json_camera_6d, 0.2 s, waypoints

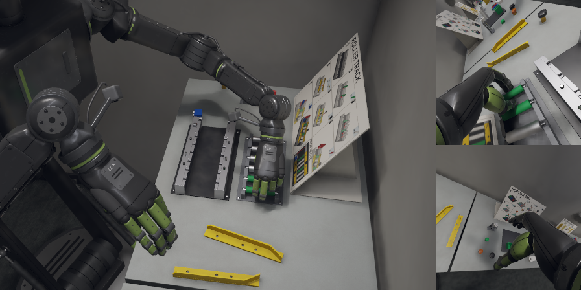R -126 123 759, -1 72 70, 88 33 -33, 96, tips 15 -12 123, 21 106 124, 4 106 125, -13 107 122, -28 104 102. L 112 117 1266, -2 72 69, 14 -68 72, 24, tips 15 -27 124, 23 -66 125, 6 -66 125, -10 -40 66, -21 -39 59. Base. Camera 991, 1 -72 -70
{"right": {"position": [-0.126, 0.123, 0.759], "rotation": [0.465, -0.613, 0.638, 0.885, 0.332, -0.326], "gripper": 0.096, "thumb": [0.015, -0.012, 0.123], "index": [0.021, 0.106, 0.124], "middle": [0.004, 0.106, 0.125], "ring": [-0.013, 0.107, 0.122], "little": [-0.028, 0.104, 0.102]}, "left": {"position": [0.112, 0.117, 1.266], "rotation": [-0.990, -0.110, 0.090, 0.141, -0.685, 0.715], "gripper": 0.024, "thumb": [0.015, -0.027, 0.124], "index": [0.023, -0.066, 0.125], "middle": [0.006, -0.066, 0.125], "ring": [-0.010, -0.040, 0.066], "little": [-0.021, -0.039, 0.059]}, "base": [0.000, 0.000, 0.000]}

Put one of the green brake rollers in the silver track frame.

{"right": {"position": [-0.126, 0.123, 0.759], "rotation": [0.466, -0.613, 0.638, 0.885, 0.332, -0.327], "gripper": 0.096, "thumb": [0.015, -0.012, 0.123], "index": [0.021, 0.106, 0.124], "middle": [0.004, 0.106, 0.125], "ring": [-0.013, 0.107, 0.122], "little": [-0.028, 0.104, 0.102]}, "left": {"position": [0.112, 0.116, 1.266], "rotation": [-0.990, -0.109, 0.089, 0.140, -0.685, 0.715], "gripper": 0.022, "thumb": [0.015, -0.030, 0.124], "index": [0.023, -0.064, 0.125], "middle": [0.006, -0.064, 0.125], "ring": [-0.010, -0.041, 0.066], "little": [-0.021, -0.039, 0.059]}, "base": [0.000, 0.000, 0.000]}
